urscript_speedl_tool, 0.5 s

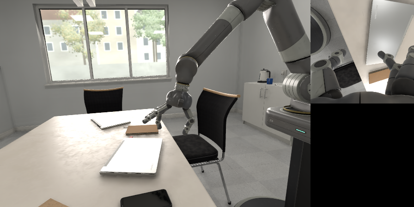R 66 262 711, -24 97 3, -96 -24 13, 94, tips 0 -60 176, 30 125 156, 0 58 178, -30 125 157. Camera 1120, -1 20 98, 100 5 0

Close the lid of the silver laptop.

speedl(in_tool([0.000, -0.018, -0.110, -0.21, 0.00, -0.01]), a=5)
rq_move(3)
set_thumb([0.000, -0.051, 0.000])
set_index([0.000, 0.000, 0.000])
set_middle([0.000, 0.051, 0.000])
set_ring([0.000, 0.000, 0.000])
